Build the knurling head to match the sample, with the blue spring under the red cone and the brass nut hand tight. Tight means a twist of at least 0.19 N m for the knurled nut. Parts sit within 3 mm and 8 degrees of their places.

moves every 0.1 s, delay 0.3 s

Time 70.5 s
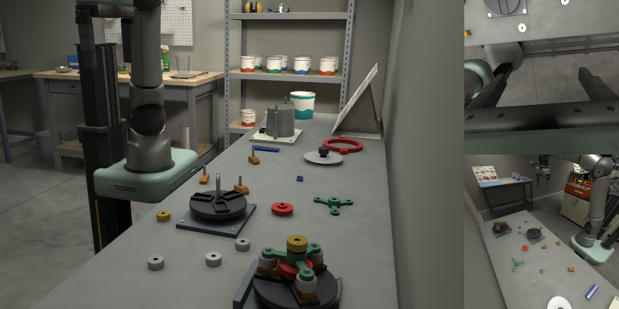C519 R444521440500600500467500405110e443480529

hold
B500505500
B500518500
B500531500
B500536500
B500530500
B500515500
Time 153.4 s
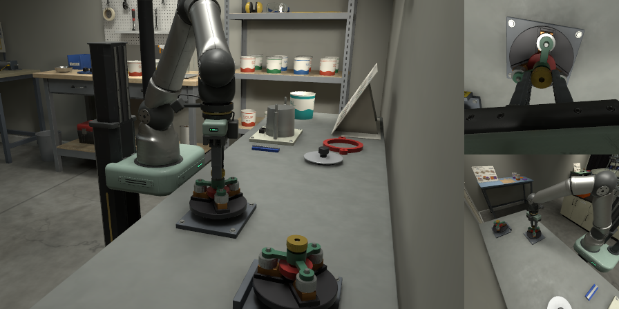C519 R494582456500600500520500598029e476489538

R500501500500553500500
R500501500500532500500
hold
hold
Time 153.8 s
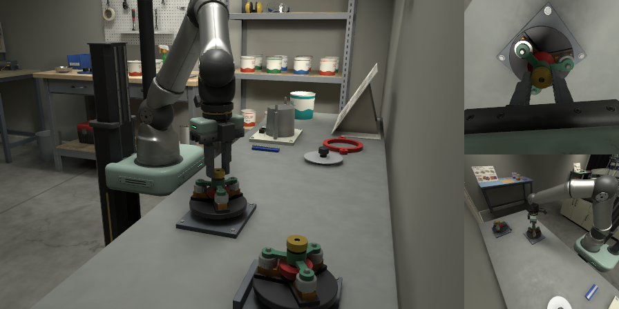C519 R494582456500600500588500548029e483492541

R500501500500500500500
hold
R500501500500500500510
R500501500500500500509
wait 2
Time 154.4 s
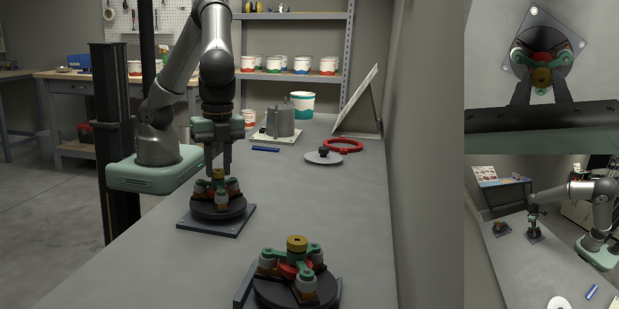C519 R494582456500600500595500531029e485493541

R500500500500496500500
R500500500500476500500
R500500500500454500500
R499499500500444500500
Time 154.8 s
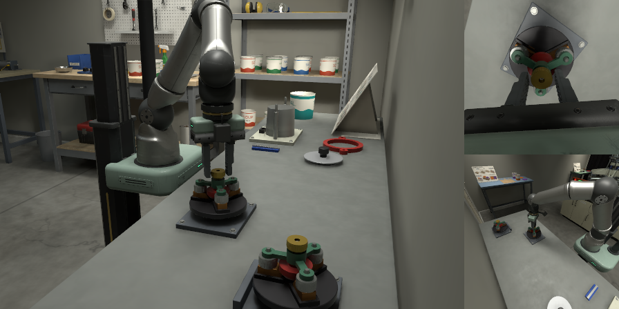C519 R494583456500600500595500531038e485493541

R500499500500443500500
R500500500500443500500
R500500500500442500500
R500500500500442500500
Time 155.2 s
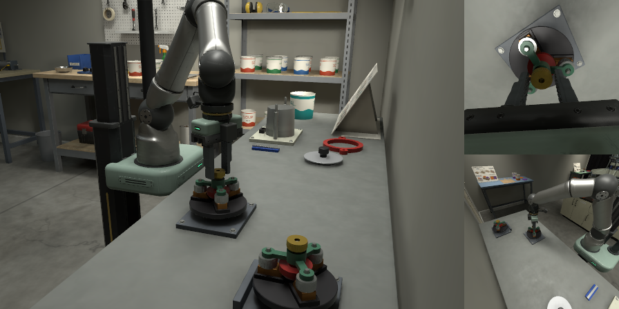C519 R494583456500600500562500579038e480491540

R500500500499443500500
R500500500499443500500
R500500500500443500500
R500500500500443500500
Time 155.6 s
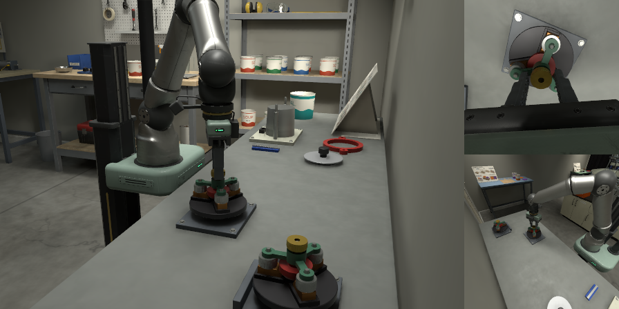C519 R494583456500600500478500598038e474489537

R500500500500443500500
R500500500500442501500
R501500499500442501500
R500500500500443500500
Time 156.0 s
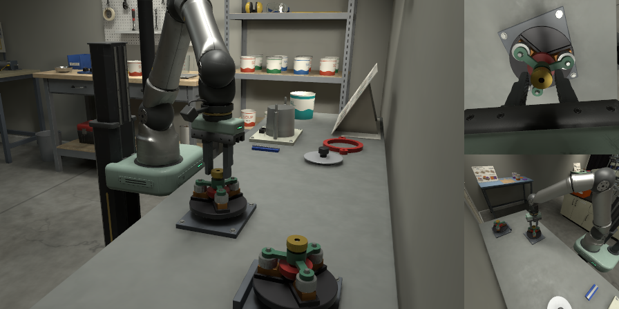C519 R494583456500600500411501545038e469487536

R499500500500443500500
R500500500500442500500
R500500500500443500500
R500500500500443500500
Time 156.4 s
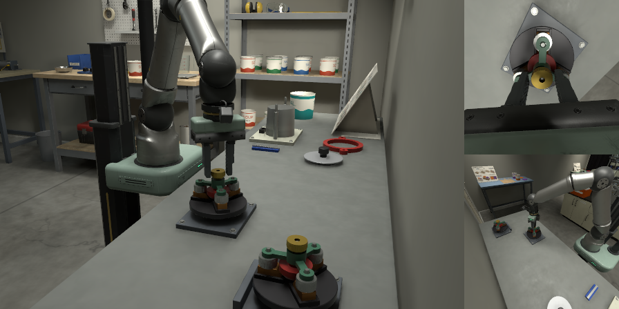C519 R494583456500600500409500459038e464487534

R500500500500442500500
R500500500500443500500
R500500500499443500500
R500500500499443500500
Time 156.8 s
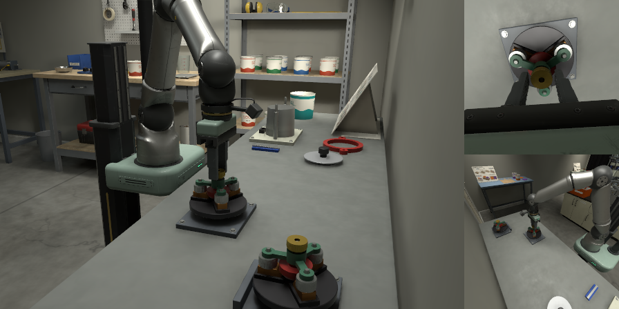C519 R494583456500600500474500403038e461487532

R500500500500442500500
R500500500500442500500
R500500500500447500500
R500500500500468500500
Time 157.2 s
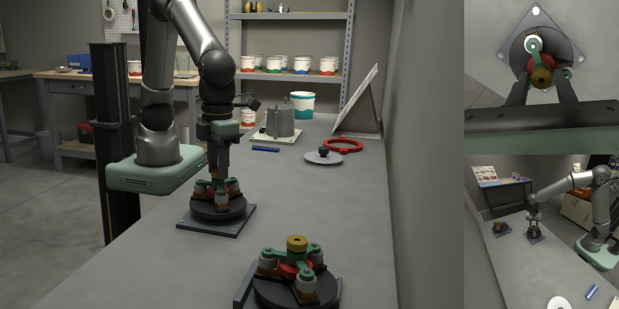C519 R494583456500600500558500419038e457486530

R500501500500489500462
hold
hold
hold
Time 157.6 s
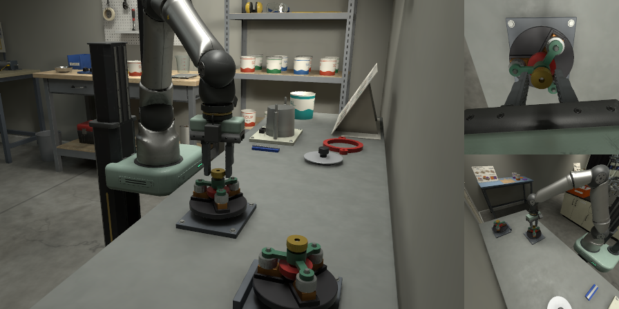C519 R494583456500600500597500478038e454487529

R500500500500504500500
R500500500500523500500
R500500500500544500500
R500500500500552500500
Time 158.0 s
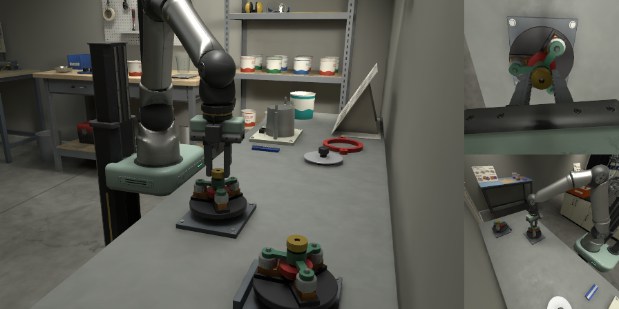C519 R494583456500600500598500479029e454487529

R500500500500553500500
R500500500500554500500
R500500500500554500500
R500500500500554500500
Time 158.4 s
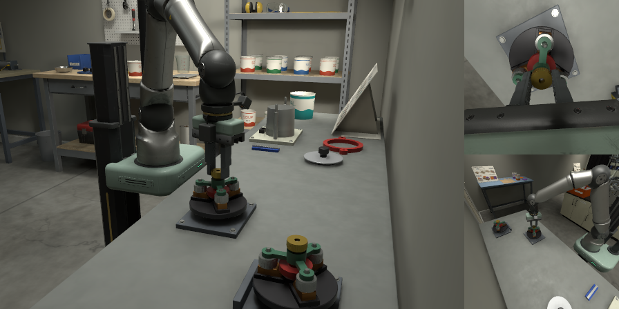C519 R494583456500600500572500431029e456486530

R500500500500554500500
R500500500500554500500
R500500500500554499500
R500500500500554499500
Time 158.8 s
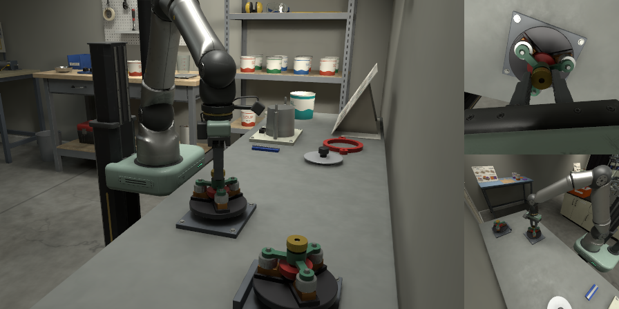C519 R494583456500600500497500400029e460487531

R500500500500554500500
R500500500500554500500
R500500501500554499500
R500500501501554500500
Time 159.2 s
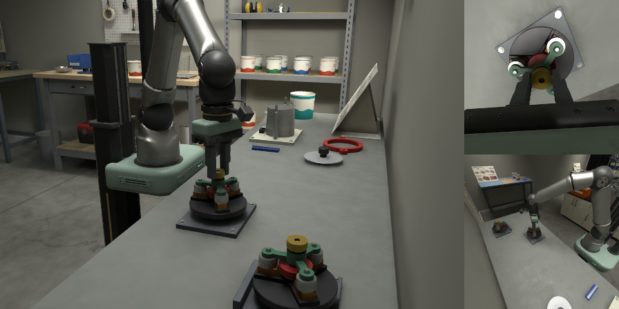C519 R494583456500600500424500435029e463487533

R500500501501554499500
R500500501500554499500
R500500500500554500500
R500500500500554499500
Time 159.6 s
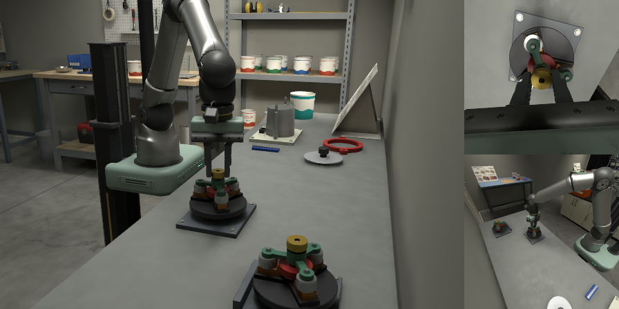C519 R494583456500600500401500512029e468487535

R500500500500553499500
R500500500500553500500
R500500500500554500500
R500500500500554499500
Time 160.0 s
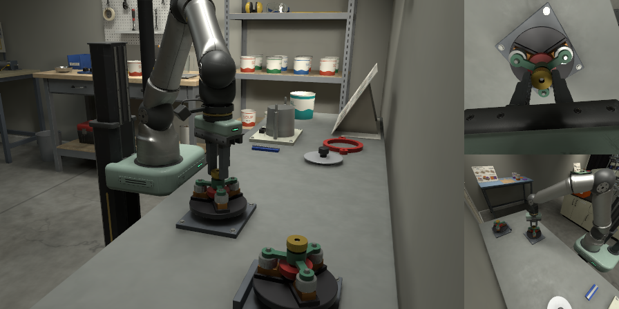C519 R494583456500600500442500582029e472488537

R500500500500554500500
R500500500500554500500
R500500500500554500500
R500500500500554500500
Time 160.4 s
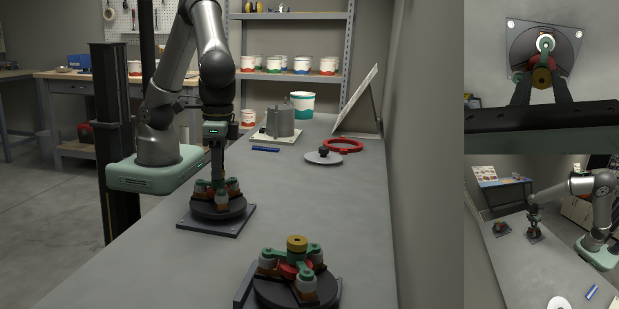C519 R494583456500600500521500598029e477490538

R500500500500550500500
R500500500500531500500
hold
R500500500500501500500
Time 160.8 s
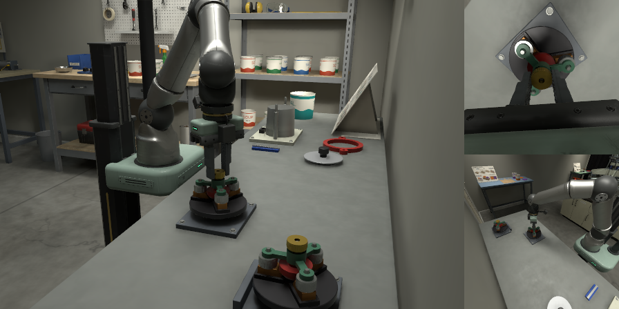C519 R494583456500600500586500550029e484492541

hold
R500500500500500500510
R500500500500500500509
hold
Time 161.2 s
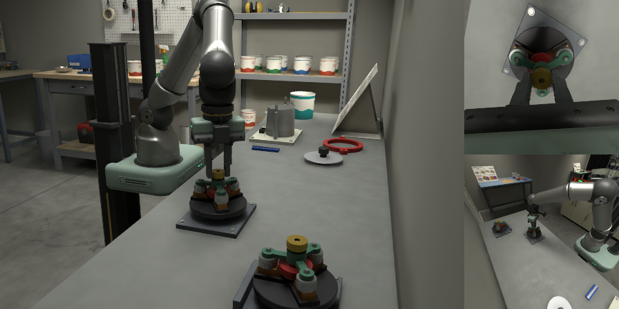C519 R494583456500600500597500525029e487494541

hold
R500500500500496500500
R500500500500475500500
R500500500500454500500
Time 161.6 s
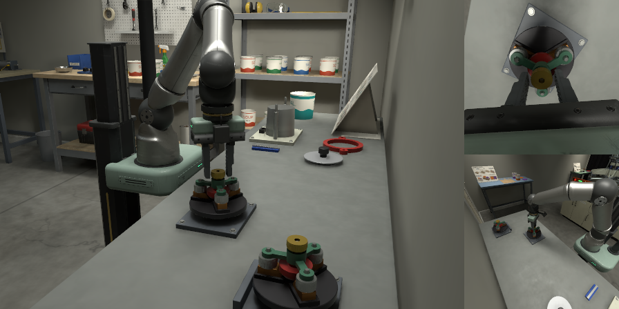C519 R494583456500600500597500525038e487494541

R500500500500445500500
R500500500500443500500
R500500500500442500500
R500499500500442500500
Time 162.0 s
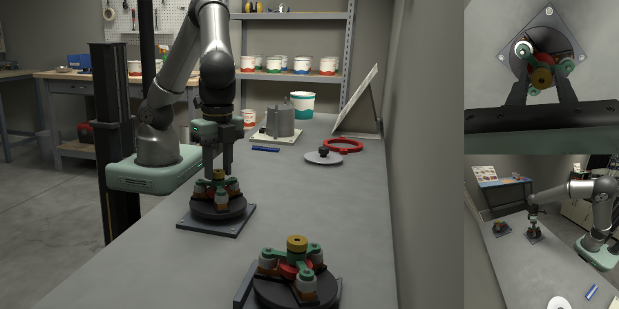C519 R494583456500600500574500567038e483492540

R500499500500443500500
R500500500500443500500
R500500500500443500500
R500500500500443500500
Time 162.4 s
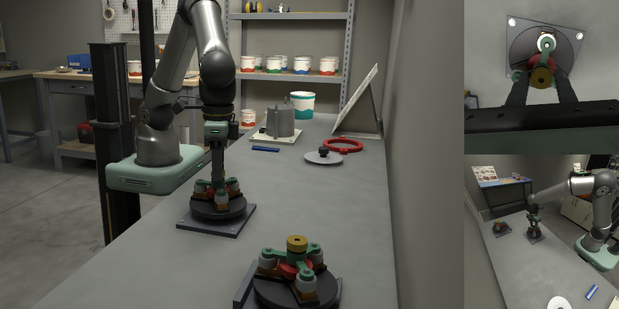C519 R494583456500600500495500600038e476489538

R500500500500442500500
R500500500500443500500
R500499500500443500500
R500500500500443500500
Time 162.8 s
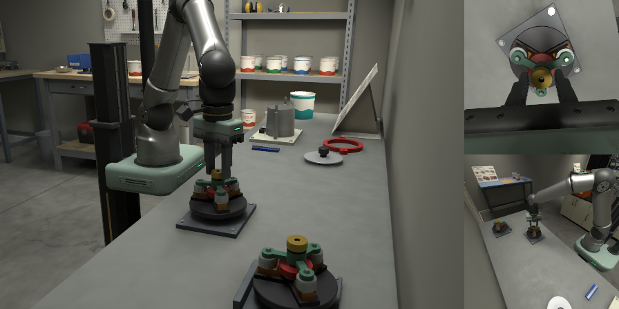C519 R494583456500600500419500559038e471488536

R500500500500443500500
R500500500500442500500
R500500500500442500500
R500500500500443500500
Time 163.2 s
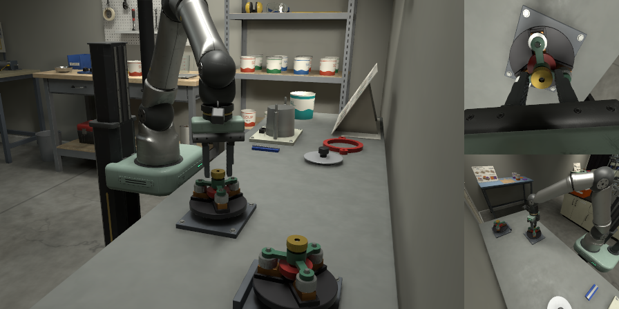C519 R494583456500600500403500475038e466487534

R500500500499443500500
R500500500499443500500
R500500500500443500500
R500499500500442500500
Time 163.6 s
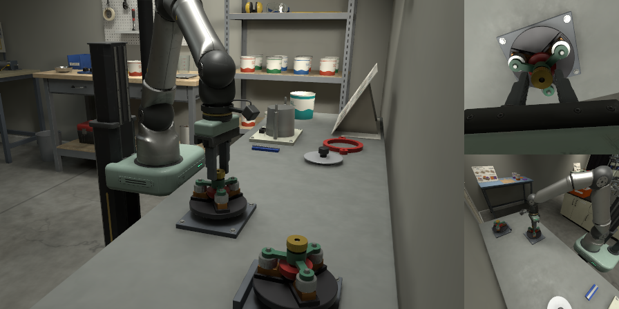C519 R494583456500600500458500409038e462487532

R500500500500442500500
R500500500499443500500
R500500500499443500500
R500499500500447501500
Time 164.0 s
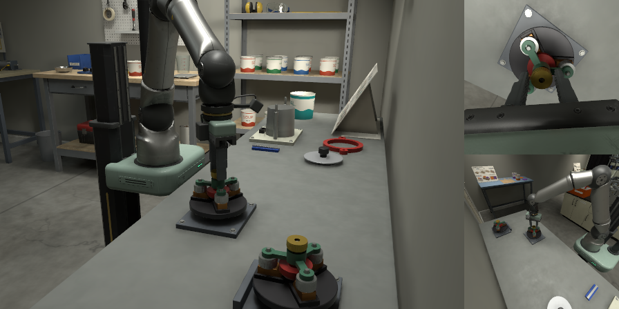C519 R494583456500600500544500410038e458486531

R500500500500467500500
R500500500500489500462
hold
hold
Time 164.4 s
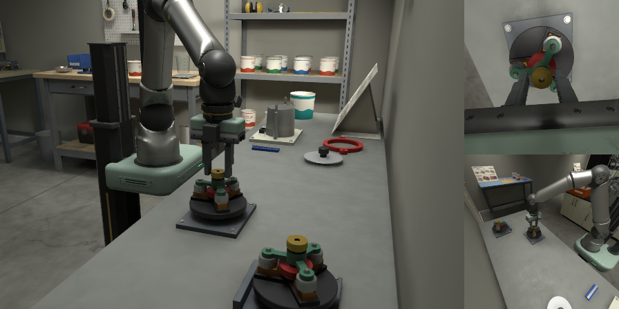C519 R494583456500600500595500469038e455487529

hold
R500500500500504500500
R500500500500525500500
R500500500500547500500
R500500500500556500500
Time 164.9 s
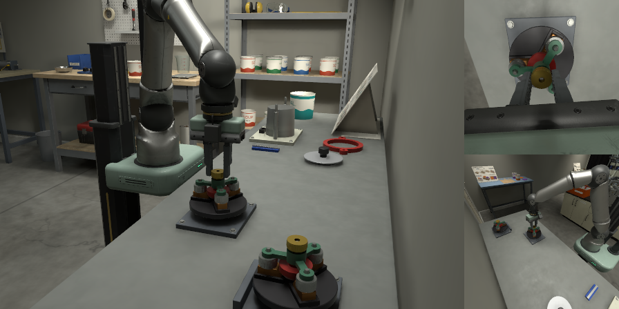C519 R494583456500600500596500473029e454487529

R500500500500557500500
R500500500500558500500
R500500500500558499500
R500500500500557499500
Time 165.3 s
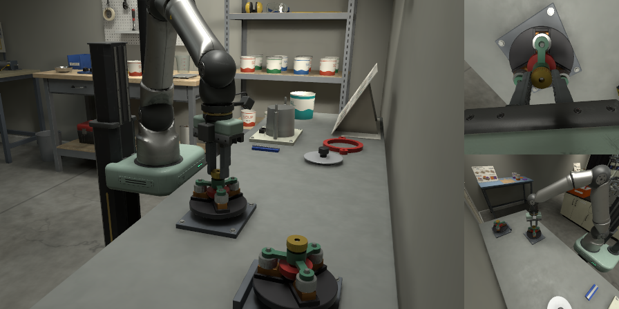C519 R494583456500600500565500424029e457486530

R500500500500557500500
R500500500500558500500
R500501500500558499500
R500501500500557500500
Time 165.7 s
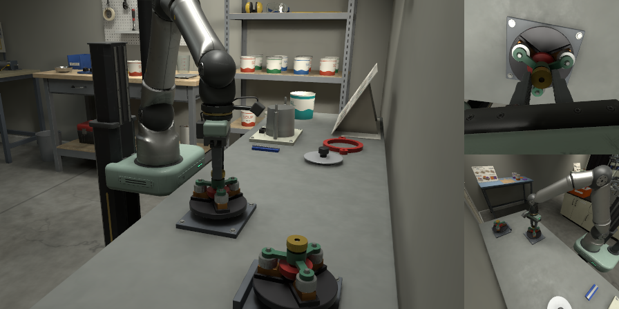C519 R494583456500600500482500402029e461486532

R500501500500558500500
R500501500500558499500
R500501500500557499500
R500501500500558499500
